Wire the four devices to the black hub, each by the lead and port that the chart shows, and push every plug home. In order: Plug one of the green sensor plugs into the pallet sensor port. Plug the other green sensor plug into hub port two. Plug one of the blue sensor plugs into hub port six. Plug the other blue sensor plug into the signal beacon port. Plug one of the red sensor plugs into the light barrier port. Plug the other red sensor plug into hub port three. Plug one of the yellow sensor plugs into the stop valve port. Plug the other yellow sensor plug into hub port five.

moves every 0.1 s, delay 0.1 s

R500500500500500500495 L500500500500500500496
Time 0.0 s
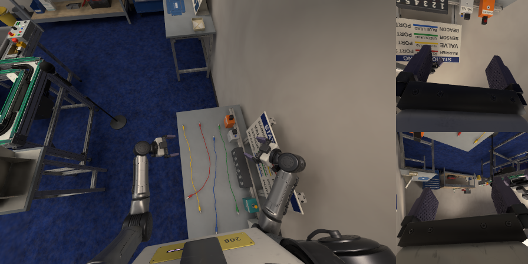C568 R565663298451570552436511424094e562660201 L466686305583550525477491597094e437661213

R497501495502494496500 L499500494502503503500
R492503487504486490490 L498501484505508507491
R489506480505480486500 L496502474508513511500
R489508478506477485485 L495502469511516514488
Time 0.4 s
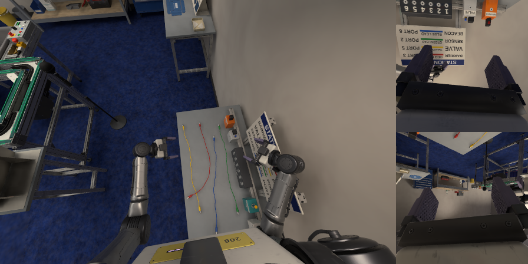C568 R563664294451572548447519417092e564659199 L465686301581555521485485598087e435661211

R489509479507476485500 L494502467512518515500
R490510480507476485495 L494502466512518515494
R490512480506477485500 L493502466511518516500
R490513481506477485495 L494502467511518516495
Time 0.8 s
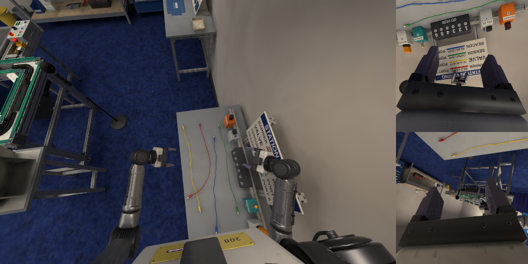C568 R558668286453579539484536408074e573656190 L462687287571569512515468594074e427660201

R490514482506477485500 L494502467511518515500
R491515483506477484494 L493502467512518515494
R492517482506477484500 L493501467512518515500
R492517483507477485495 L493501468511518515495
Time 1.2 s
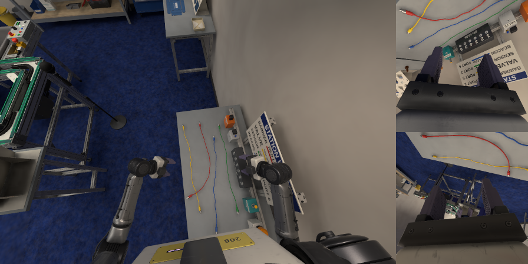C568 R554674278460586531524543413063e582652185 L460688273556582508546460579063e417657191

R492517483507476485500 L494501468511518516500
R492516484506477485495 L493501468512518516495
R492516483506477485500 L493501468512518515500
R492516484506477485495 L493501469511518515494
